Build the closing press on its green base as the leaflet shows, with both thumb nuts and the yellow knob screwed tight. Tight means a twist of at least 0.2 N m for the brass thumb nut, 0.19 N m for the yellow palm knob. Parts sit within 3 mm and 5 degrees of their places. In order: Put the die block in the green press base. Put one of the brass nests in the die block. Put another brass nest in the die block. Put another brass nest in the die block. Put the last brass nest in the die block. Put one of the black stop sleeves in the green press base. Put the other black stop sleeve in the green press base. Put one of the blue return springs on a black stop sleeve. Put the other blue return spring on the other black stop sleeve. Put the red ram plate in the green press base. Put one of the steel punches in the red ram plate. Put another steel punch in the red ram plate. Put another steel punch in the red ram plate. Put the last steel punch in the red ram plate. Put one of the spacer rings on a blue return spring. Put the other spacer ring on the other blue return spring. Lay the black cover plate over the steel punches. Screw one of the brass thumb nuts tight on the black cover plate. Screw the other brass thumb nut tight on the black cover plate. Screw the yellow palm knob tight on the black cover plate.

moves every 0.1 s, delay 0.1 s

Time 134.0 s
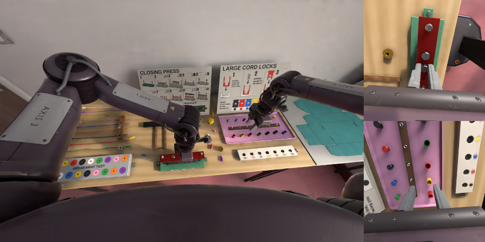C557 R595649338500600500508500400037e621546277 L506651297500600500508500400014e441548308 E498556

hold
hold
hold
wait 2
L497489500
L493479502
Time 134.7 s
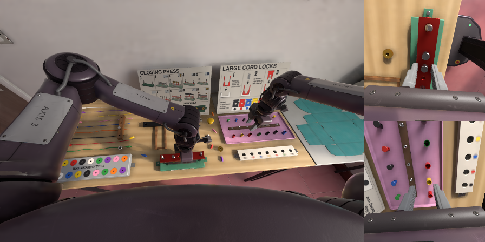C557 R595649338500600500508500400037e621546277 L506651297500600500508500400028e441548308 E498556

L482483507
L469492513500500500504e471488495
L456499519
L447503524
L443505526
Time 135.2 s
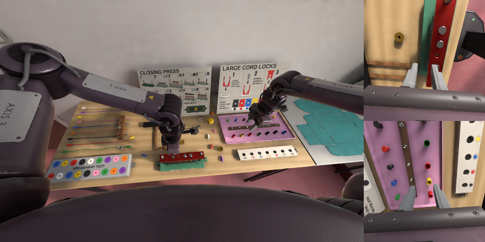C557 R595649338500600500508500400037e621546277 L490645305500600500508500400028e427542305 E498556

L443505526e456495481
L444505526e462495480
L444505526e465497479
L444505526e469498479
L443505526501500500500e474501480
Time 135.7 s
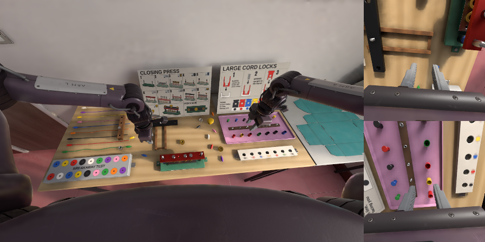C557 R595649338500600500508500400037e621546277 L460648320500600499508499400032e404540295 E498556

L443505526e475510480
L443506526
L443506526
L445505526e489510490
L448504524
